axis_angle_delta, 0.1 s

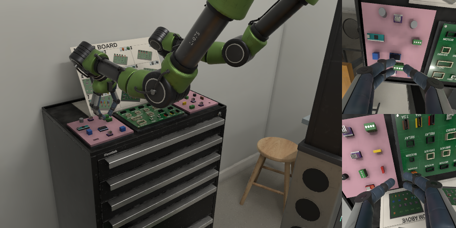R 637 -155 79, 1 8 -100, 21 97 9, 17, tips 0 -17 145, 12 17 147, -12 16 146. L 613 208 80, 0 3 -100, -12 -99 -3, 15, tips 0 17 144, 12 -15 146, -12 -16 146. Base. Camera -286 844 593, 61 -67 -43, -73 -68 3

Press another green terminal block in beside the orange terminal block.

right position: -2.3 -7.0 -0.2; rotation: -0.41 -0.03 0.91 3.9; gripper: 2.0; thumb: 0.0 -0.2 0.0; index: 0.0 0.1 0.0; middle: 0.0 0.3 0.1
left position: 3.8 -7.7 0.0; rotation: -0.76 -0.64 0.07 0.2; gripper: 0.0; thumb: 0.0 -0.8 -0.3; index: 0.0 0.8 -0.3; middle: 0.0 0.7 -0.3
base: 0.0 0.0 0.0
